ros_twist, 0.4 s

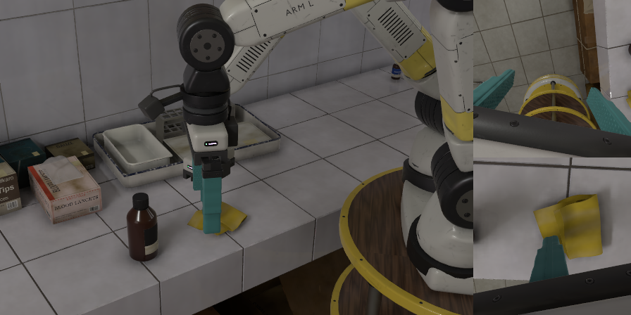R 569 0 49, 0 0 -100, -49 -87 0, 0. L 500 344 292, 0 0 -100, 35 -94 0, 110. Camera 313 1186 841, 15 -87 -48, -98 -17 2

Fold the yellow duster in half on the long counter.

right_twist: {linear: {x: -0.004, y: 0.002, z: -0.077}, angular: {x: 0.01, y: 0.01, z: 0.00}}
right_gripper: {position: 0.000}
left_twist: {linear: {x: 0.000, y: 0.000, z: 0.000}, angular: {x: 0.00, y: 0.00, z: 0.00}}
left_gripper: {position: 0.110}
